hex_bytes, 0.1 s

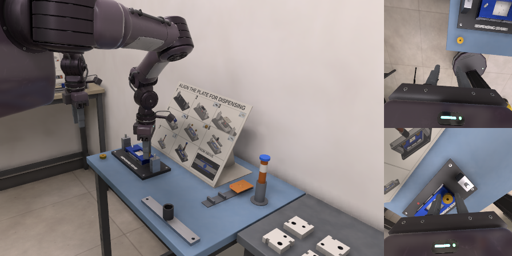R -145 504 1025, 0 100 1, -4 1 -100, 33. L -404 413 1082, 0 100 0, 63 0 -78, 40. Base. Camera 565, 1 36 93, 100 -4 0

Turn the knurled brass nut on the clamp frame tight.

8008008007FE7FD7F2FFF800800800800800800A2A800800800
